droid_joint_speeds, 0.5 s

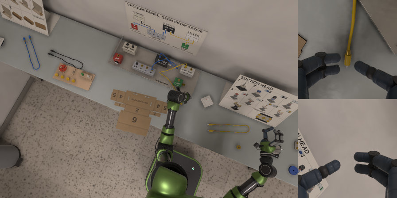R joints 20 -17 135 51 -52 -34, 534 -248 325, 84 16 51, -46 -29 84, 22, tips 0 -20 129, 12 19 131, -12 19 131. L joints 13 10 102 35 -90 130, 544 256 16, -4 -4 -100, 70 -71 0, 23, tips 0 20 130, 12 -19 130, -12 -19 131. Torso joints 639. Base. Camera 169 347 1438, 21 9 -97, 40 -91 0

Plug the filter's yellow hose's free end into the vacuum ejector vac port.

[0.00, 0.00, 0.00, -0.01, 0.00, 0.00, 0.82, 0.000, 0.000, 0.000, 0.000, 0.000, 0.000, 0.000, 0.000, 0.000, 0.00, -0.03, -0.08, 0.00, 0.10, -0.06, 0.95, 0.000, -0.018, 0.000, 0.000, 0.017, 0.001, 0.000, 0.018, 0.000, 0.000, 0.000, 0.000, 0.000]
